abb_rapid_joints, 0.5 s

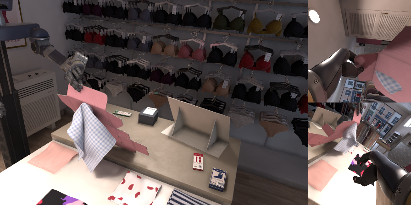R joints 94 70 -78 111 81 -55 3, 468 -331 322, 22 21 -95, 95 17 26, 42, tips 15 18 124, 24 75 126, 6 75 125, -10 40 66, -21 39 60. L joints -6 76 -35 40 71 -34 -80, 766 -118 453, 81 -25 -54, -2 90 -44, 0, tips 16 -42 124, 25 -52 125, 5 -56 125, -10 -43 56, -22 -42 51. Torso joints 739. Base. Camera 1460 -783 820, -40 82 -41, 88 46 7
T_ROB_R: MoveAbsJ [94.2,69.5,-78.0,111.3,81.5,-55.3,3.4], vmax, fine, tool0;
T_ROB_R: g_MoveTo 41.8;
T_ROB_R: Set_thumb [14.8,18.5,124.4];
T_ROB_R: Set_index [23.7,75.2,125.5];
T_ROB_R: Set_middle [6.3,75.2,125.3];
T_ROB_R: Set_ring [-9.7,40.0,66.0];
T_ROB_R: Set_little [-21.2,39.2,59.6];
T_ROB_L: MoveAbsJ [-6.2,76.2,-35.4,40.4,71.3,-34.1,-79.8], vmax, fine, tool0;
T_ROB_L: g_MoveTo 0.0;
T_ROB_L: Set_thumb [15.8,-41.7,123.6];
T_ROB_L: Set_index [24.9,-52.2,125.4];
T_ROB_L: Set_middle [5.3,-55.7,125.2];
T_ROB_L: Set_ring [-9.9,-42.9,56.1];
T_ROB_L: Set_little [-21.8,-41.6,50.5];
Set_torso [739.2];
Set_base [0.0,0.0,0.0];

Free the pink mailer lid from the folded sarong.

T_ROB_R: MoveAbsJ [94.2,69.4,-78.2,111.4,81.4,-55.2,3.3], vmax, fine, tool0;
T_ROB_R: Set_thumb [14.9,18.0,124.4];
T_ROB_R: Set_index [23.6,75.3,125.5];
T_ROB_R: Set_middle [6.3,75.3,125.2];
T_ROB_R: Set_ring [-9.7,40.1,66.3];
T_ROB_R: Set_little [-20.7,39.4,59.6];
T_ROB_L: MoveAbsJ [-0.2,75.9,-33.3,43.5,76.4,-38.2,-82.9], vmax, fine, tool0;
T_ROB_L: Set_thumb [18.4,-66.6,111.6];
T_ROB_L: Set_index [18.2,-32.6,115.4];
T_ROB_L: Set_middle [5.1,-45.9,120.3];
T_ROB_L: Set_ring [-10.0,-43.1,56.1];
T_ROB_L: Set_little [-21.5,-41.6,50.4];
Set_torso [740.2];
